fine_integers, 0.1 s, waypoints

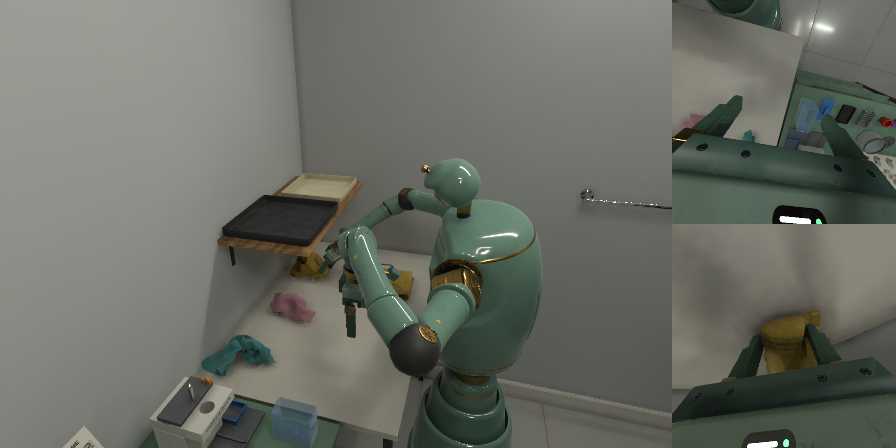R 641 -337 32, 53 1 -85, 25 95 16, 61. L 300 321 338, 0 0 -100, 0 100 0, 110. Base. Camera 60 1138 1010, 30 -85 -43, -95 -32 -3
64147,-33670,3245,3864,25637,1234,6105,29974,32100,33790,-23,31410,-19,11000,0,0,0

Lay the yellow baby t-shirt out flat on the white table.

64068,-33758,3196,3867,25627,1237,5105,29951,32104,33748,-23,31405,-19,11000,30,20,15
